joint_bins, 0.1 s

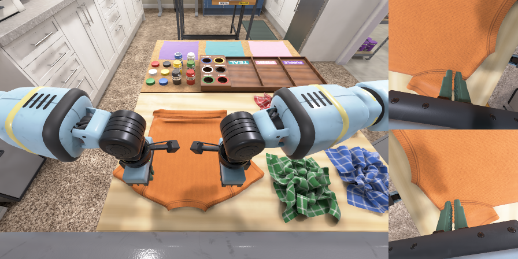R joints 121 29 -107 125 81 -76 7, 371 -88 818, 1 0 -100, 100 0 1, 6. L joints 122 37 -108 128 81 -76 2, 373 132 820, 0 0 -100, -100 0 0, 6. Torso joints 376. Base. Head 0 53. Camera 200 0 1270, 61 0 -80, 0 -100 0

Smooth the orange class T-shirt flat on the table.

128 129 128 122 130 129 121 19 128 128 128 122 130 129 122 19 130 128 128 128 128 128
